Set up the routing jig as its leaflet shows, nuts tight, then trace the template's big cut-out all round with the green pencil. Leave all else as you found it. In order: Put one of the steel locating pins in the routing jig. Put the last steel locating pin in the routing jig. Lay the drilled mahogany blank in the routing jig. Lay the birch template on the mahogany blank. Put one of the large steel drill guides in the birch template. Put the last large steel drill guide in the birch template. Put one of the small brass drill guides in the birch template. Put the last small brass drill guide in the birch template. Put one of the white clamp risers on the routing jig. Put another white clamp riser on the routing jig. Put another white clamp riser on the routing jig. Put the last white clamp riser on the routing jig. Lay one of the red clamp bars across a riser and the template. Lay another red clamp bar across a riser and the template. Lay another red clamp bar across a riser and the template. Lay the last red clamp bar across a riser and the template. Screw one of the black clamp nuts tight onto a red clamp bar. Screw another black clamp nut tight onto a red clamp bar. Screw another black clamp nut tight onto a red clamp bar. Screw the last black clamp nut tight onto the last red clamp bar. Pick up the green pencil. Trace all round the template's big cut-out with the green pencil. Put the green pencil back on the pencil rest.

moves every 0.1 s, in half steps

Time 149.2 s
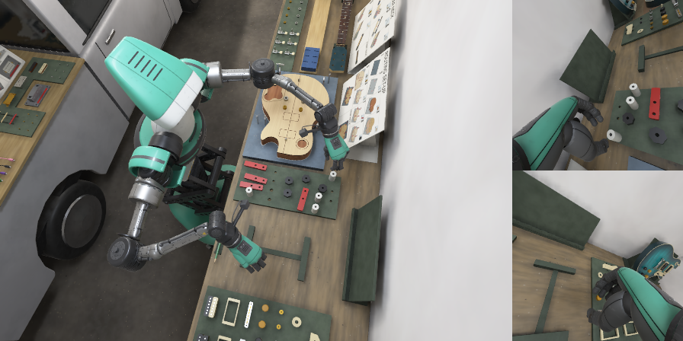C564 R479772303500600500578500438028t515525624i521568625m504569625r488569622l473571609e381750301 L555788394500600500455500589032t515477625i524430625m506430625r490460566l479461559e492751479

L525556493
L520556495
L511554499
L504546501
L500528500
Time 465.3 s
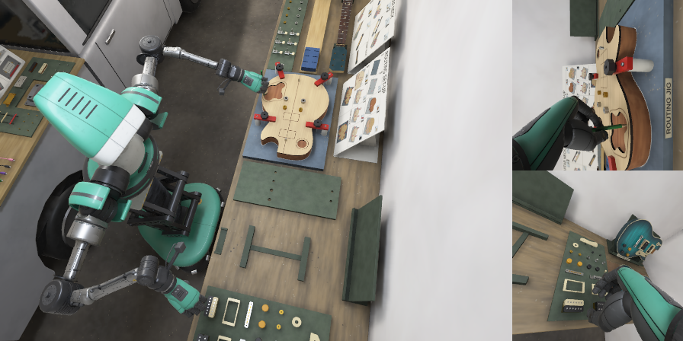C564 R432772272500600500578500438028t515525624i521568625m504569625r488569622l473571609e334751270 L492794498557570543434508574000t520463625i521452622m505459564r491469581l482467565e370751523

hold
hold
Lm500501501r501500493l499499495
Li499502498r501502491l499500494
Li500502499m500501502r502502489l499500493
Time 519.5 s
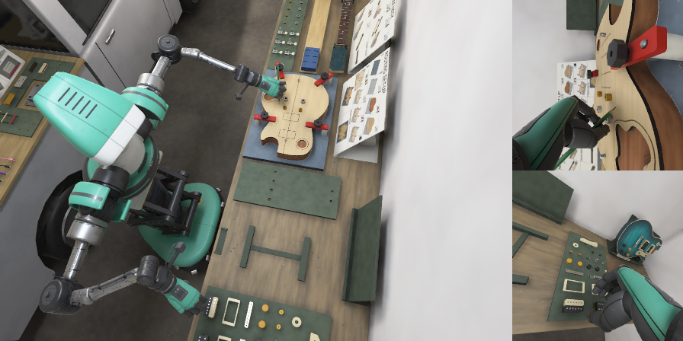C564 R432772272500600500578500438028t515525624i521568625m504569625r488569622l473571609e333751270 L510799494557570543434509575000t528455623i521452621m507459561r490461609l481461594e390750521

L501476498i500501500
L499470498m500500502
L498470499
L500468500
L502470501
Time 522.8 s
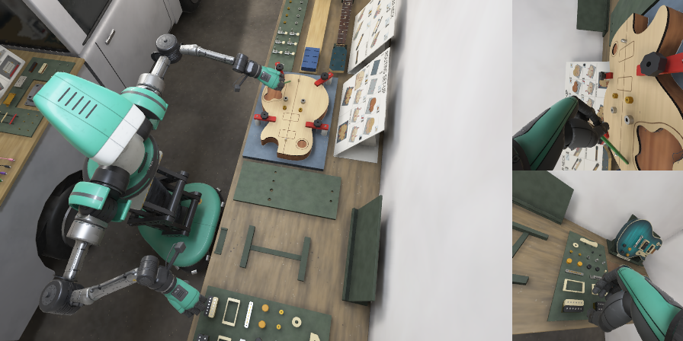C564 R432772272500600500578500438028t515525624i521568625m504569625r488569622l473571609e333751270 L510786493553575541431509572000t530452621i521452622m506460564r492471568l482468560e390749521

L496514493488494513500r499497496l499498497
L496514493487494515500r499497496l499498497
L498516493485492515500r499497497l499497497
L497520495483492516500r500497497
L497520497480492519500r500497497l499497498
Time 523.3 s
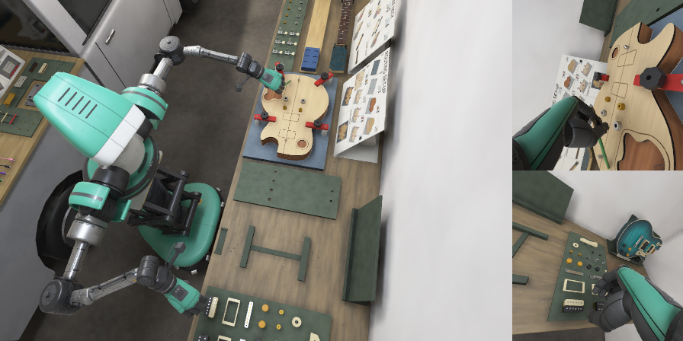C564 R432772272500600500578500438028t515525624i521568625m504569625r488569622l473571609e333751270 L508791491538587532425509566000t529451621i521452622m506460564r491467562l480464556e393751520

L497520497480490519500r500497497
L497520497480490519500r499497497
L497520497479490521500r499497498
L499522498479490521500
L500520500482490520500
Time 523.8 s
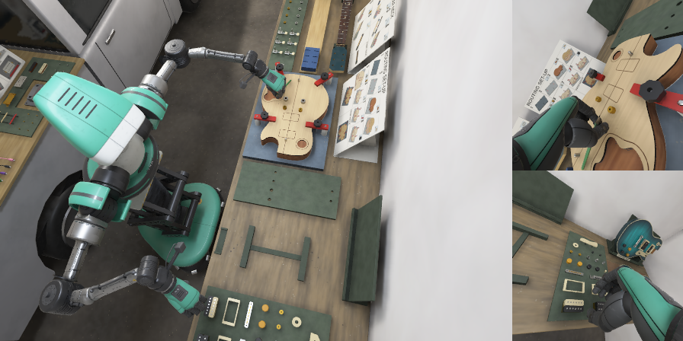C564 R432772272500600500578500438028t515525624i521568625m504569625r488569622l473571609e333751270 L507798489518597517418506557000t529451621i521452622m506460564r490462559l479462555e398755518

L499520502482492518500
L498518501482492518500
L496518501483492516500
L498516499485492515500
L498514501488494513500
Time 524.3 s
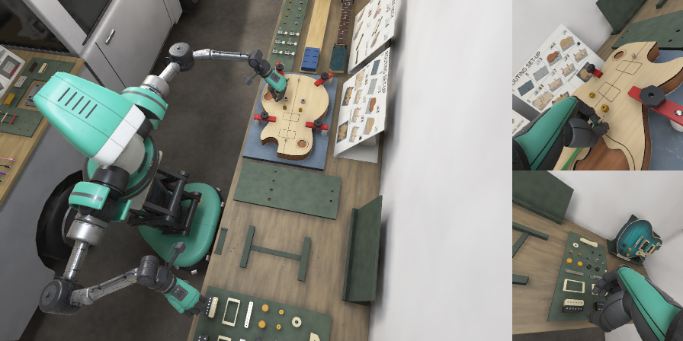C564 R432772272500600500578500438028t515525624i521568625m504569625r488569622l473571609e333751270 L506802489503600503414501551000t529451621i521452622m506460564r490462559l479462555e402758516

L500508500
hold
L500498500500500500500
hold
hold
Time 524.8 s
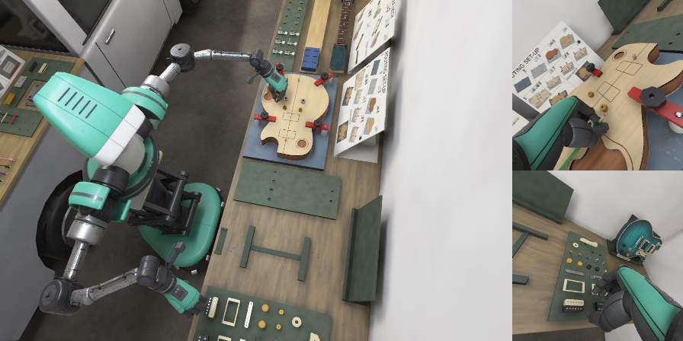C564 R432772272500600500578500438028t515525624i521568625m504569625r488569622l473571609e333751270 L506803489500600500413500550000t529451621i521452622m506460564r490462559l479462555e403758516

hold
hold
hold
hold
hold
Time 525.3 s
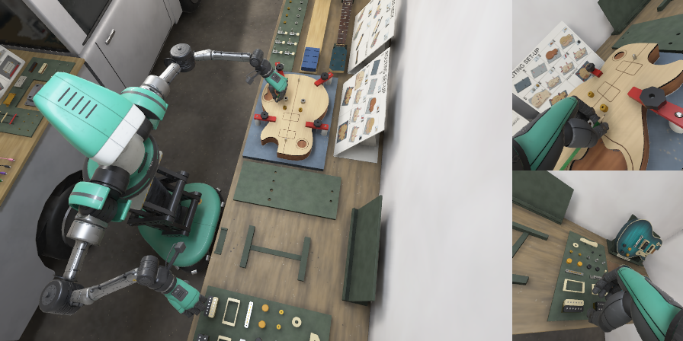C564 R432772272500600500578500438028t515525624i521568625m504569625r488569622l473571609e333751270 L506803489500600500413500550000t529451621i521452622m506460564r490462559l479462555e403758516

hold
hold
hold
hold
hold
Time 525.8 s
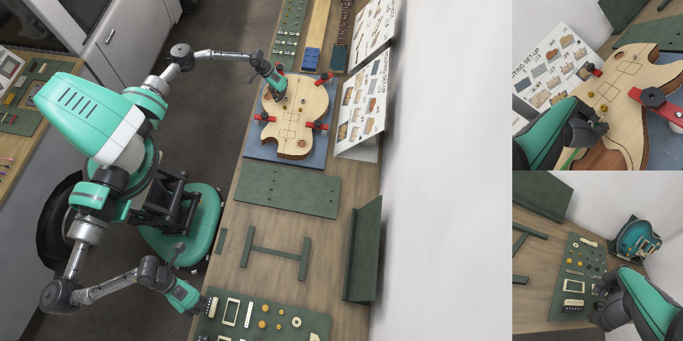C564 R432772272500600500578500438028t515525624i521568625m504569625r488569622l473571609e333751270 L506803489500600500413500550000t530452621i521452622m506460564r490462559l479462555e403758516

hold
hold
Lt488519503i500489503
hold
Li500488503
Li500491502
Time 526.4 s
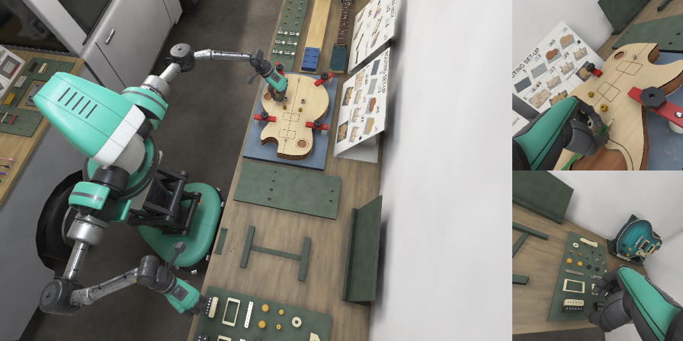C564 R432772272500600500578500438028t515525624i521568625m504569625r488569622l473571609e333751270 L506803489500600500413500550002t520468624i521442624m506460564r490462559l479462555e403758516

hold
hold
hold
hold
hold
L501484502
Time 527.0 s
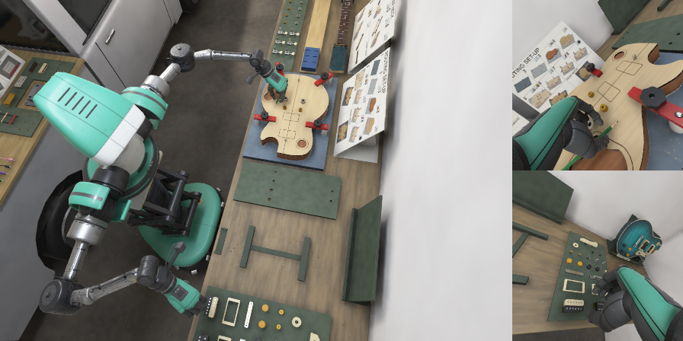C564 R432772272500600500578500438028t515525624i521568625m504569625r488569622l473571609e333751270 L506803489500600500413500550007t519471624i521437625m506460564r490462559l479462555e403758516

L506470508500498500500
L522474525500494500500
L536486540500490500500
L545496546500488500500
L546498549500486500500
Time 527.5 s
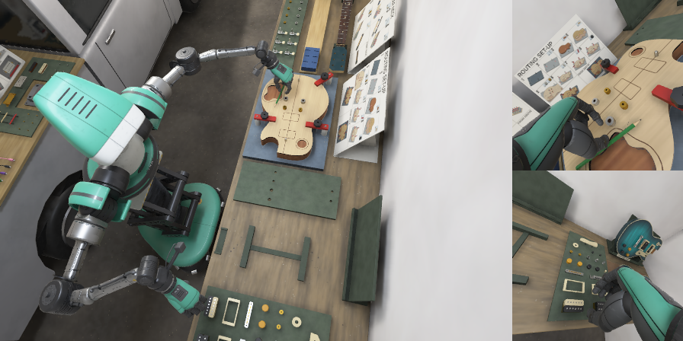C564 R432772272500600500578500438028t515525624i521568625m504569625r488569622l473571609e333751270 L514798498500600499410500543007t519471624i521437625m506460564r490462559l479462555e409760512

L543498546502488501500
L537498538502490499500e536498475
L521498521502494499500
hold
L499498502
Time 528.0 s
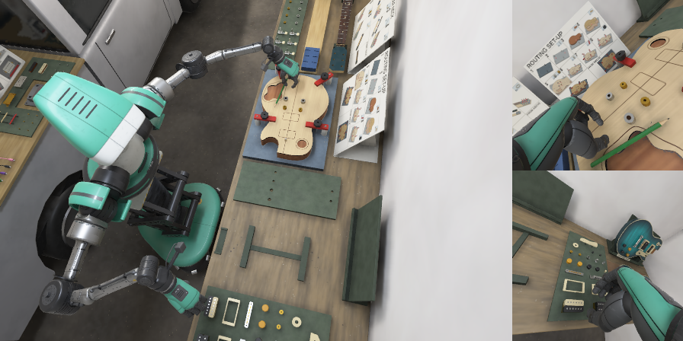C564 R432772272500600500578500438028t515525624i521568625m504569625r488569622l473571609e333751270 L520798504500600500407500537007t519471624i521437625m506460564r490462559l479462555e416761507

hold
hold
Lt500504501i500493501
L500500500t498517503i498480503m500499503r500500501
Lt497531501i496467501m500498507r500499503l500500501
Lt497535498i495467497m501499507r500500503l501500502
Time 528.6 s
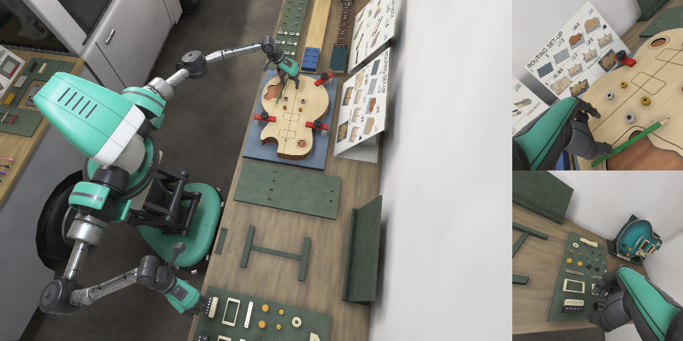C564 R432772272500600500578500438028t515525624i521568625m504569625r488569622l473571609e333751270 L520798505500600501407500537032t517486627i519418628m506459567r490462560l479462555e416761507

Lt498527496i496477495m501499506r500498505l500499504
Lm500498504
hold
Lr500499502
L498500499t500498501i500502500l500500501
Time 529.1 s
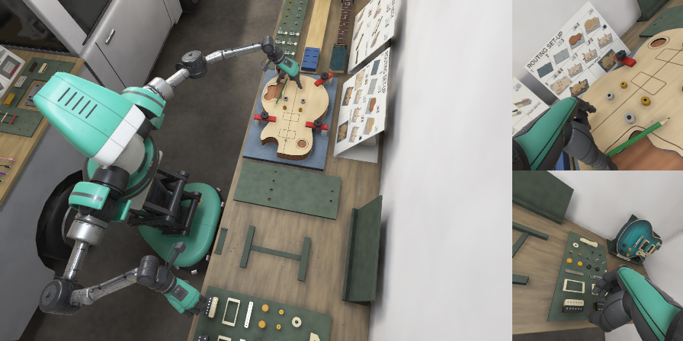C564 R432772272500600500578500438028t515525624i521568625m504569625r488569622l473571609e333751270 L520798505500600501407500537070t515512623i515399625m506456574r490460565l478461559e416761507

L487500496t500492501i500507500
L473502492t500489501i500510500
L467504491t500486501
L468504489i500508491
L472508490i500511484
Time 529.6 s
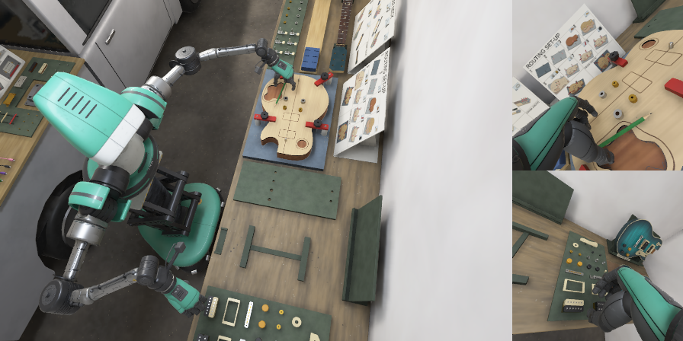C564 R432772272500600500578500438028t515525624i521568625m504569625r488569622l473571609e333751270 L514799502501600501407500537048t515497626i515411624m506456574r490460566l478461560e409760512

L475512493t500499497i501511483
L485514496t500496493i501510489
L492514498t500490486i501510496
L498516499t500489484i501510500
L500516500t501490487i502512500
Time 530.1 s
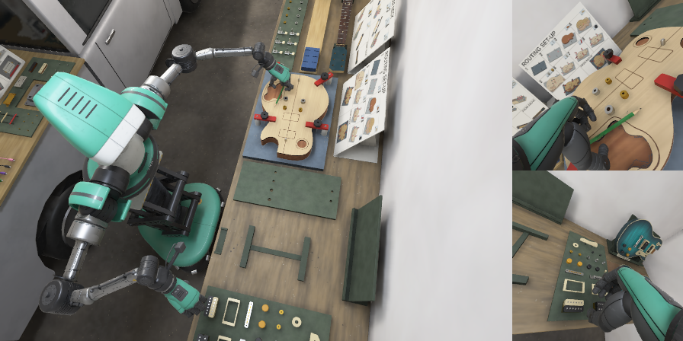C564 R432772272500600500578500438028t515525624i521568625m504569625r488569622l473571609e333751270 L510803501500600501407500537026t516485610i517431608m506456574r490460566l478461560e405759515

L500510500t501491494i500505500
Lt501491498i500505500
Lt501489500i500502500
Lt501491500
L500500500t500496500i500502499
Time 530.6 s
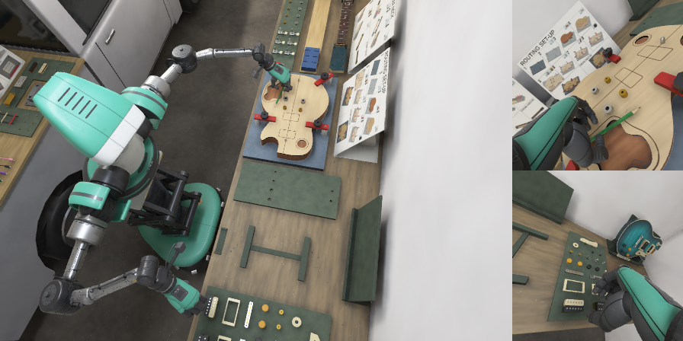C564 R432772272500600500578500438028t515525624i521568625m504569625r488569622l473571609e333751270 L510804501500600501407500537009t517471607i518437608m506456574r490460566l478461560e405759515

Lt501496497i502509496m500500498r500500498l501499498
Lt500500499i500501500m500500501r500500501l501500500
Lt500499499i500501500m500500501r500500501
L500502500t500499501i499496502r500500501
L500508500
